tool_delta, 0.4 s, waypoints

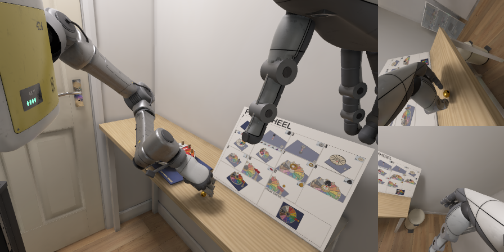R 123 81 212, 0 100 0, 99 0 16, 104, tips 9 -10 133, 25 112 135, 7 113 135, -11 113 131. L 77 494 640, 35 82 44, -78 0 62, 16, tips 15 -28 134, 16 -73 135, 7 -47 76, -11 -43 71. Base. Camera 519, 2 38 93, 100 -5 0

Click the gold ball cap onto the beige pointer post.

R501500500500500500500 L492500493500545500501t500500500i500501500m500500503r500500500 B500500500
